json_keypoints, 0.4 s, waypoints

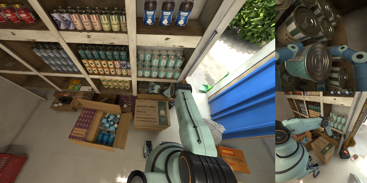R 683 78 174, 70 50 -50, 71 -56 43, 72, tips 0 -48 146, 25 15 147, -47 27 146. Base. Camera 40 213 1079, 52 2 -85, 4 -100 0
{"arm": {"points": [598.0, 17.2, 234.0, 650.2, 103.1, 154.0, 714.9, 51.9, 193.6], "thumb": [0.0, -47.6, 146.3], "index": [25.3, 14.7, 146.5], "middle": [-47.2, 27.1, 146.5]}, "base": [0.0, 0.0, 0.000]}

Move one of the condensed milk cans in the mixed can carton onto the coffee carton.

{"arm": {"points": [597.7, 17.4, 233.8, 652.1, 101.6, 155.0, 712.9, 53.0, 192.3], "index": [19.0, 10.4, 146.5], "middle": [-46.8, 26.3, 146.5]}, "base": [0.2, -0.1, 0.000]}
